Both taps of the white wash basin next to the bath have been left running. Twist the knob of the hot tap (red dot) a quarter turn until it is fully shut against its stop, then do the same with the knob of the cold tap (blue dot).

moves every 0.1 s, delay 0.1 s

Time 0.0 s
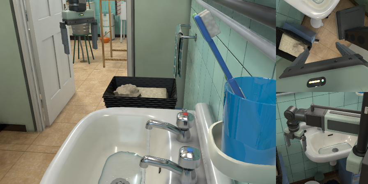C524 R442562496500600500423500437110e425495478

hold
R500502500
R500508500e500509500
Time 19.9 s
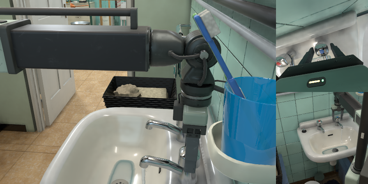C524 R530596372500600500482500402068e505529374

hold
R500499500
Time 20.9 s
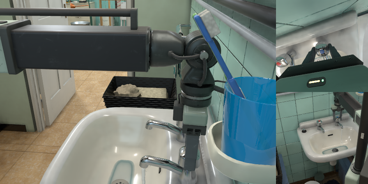C524 R530596373500600500482500402051e505529374

hold
hold
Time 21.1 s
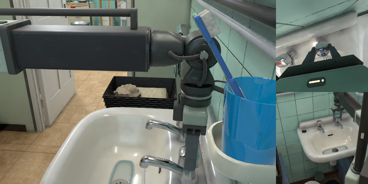C524 R530596373500600500482500402051e505529374

hold
R499500499500505500500
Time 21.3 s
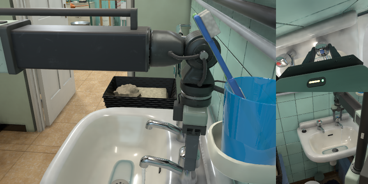C524 R530596373500600500482500402051e505529374

R499500499500510500500
R499500499500515500500
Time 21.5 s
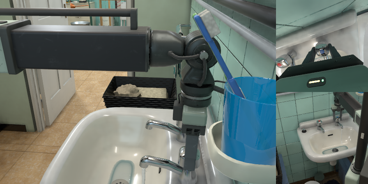C524 R530596373500600500478500403051e505529374

R499500500500517500500
R499500500500519500500
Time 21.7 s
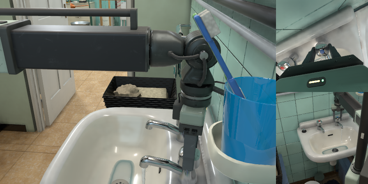C524 R530596373500600500467500406051e505529374

R499500500500519500500
R499500500500519500500
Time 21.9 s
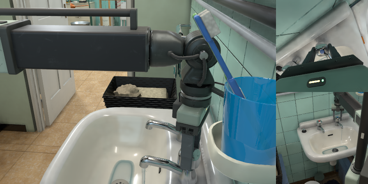C524 R530596373500600500454500411051e505529375

R499500500500519500500
R499500500500519500500
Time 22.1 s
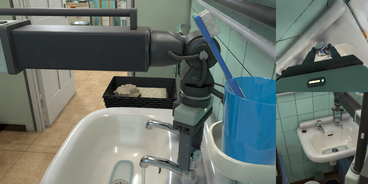C524 R530596373500600500442500419051e505529374

R499500500500519500500
R499500500500519500500
